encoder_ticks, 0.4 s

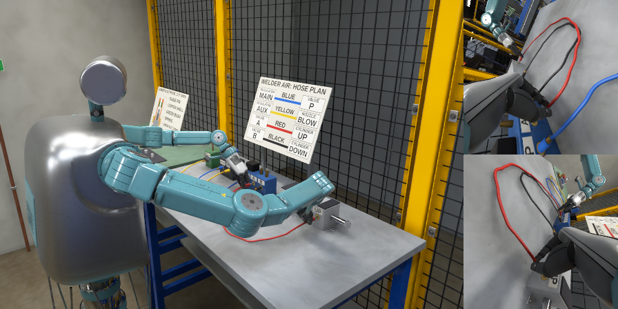R joints 68 41 -53 57 100 -66 -98, 632 -300 900, 42 0 -91, -1 100 -1, 0, tips 16 36 124, 16 55 125, 6 44 66. L joints 77 18 -71 58 91 -55 -67, 631 58 900, 32 0 -95, 0 100 0, 0, tips 17 -34 125, 22 -51 126, 6 -44 65. Torso joints 301. Base. Camera -194 -1062 1534, 53 78 -34, 82 -57 -2
2818,2514,1440,2695,3181,1301,930,0,16,36,124,16,55,125,6,44,66,2920,2254,1238,2710,3079,1424,1285,0,17,-34,125,22,-51,126,6,-44,65,301,0,0,2048

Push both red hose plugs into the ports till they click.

2844,2477,1442,2620,3179,1288,895,0,16,48,120,18,42,120,6,44,63,2928,2222,1252,2635,3095,1413,1234,0,16,-51,120,20,-37,120,6,-45,63,301,0,0,2048
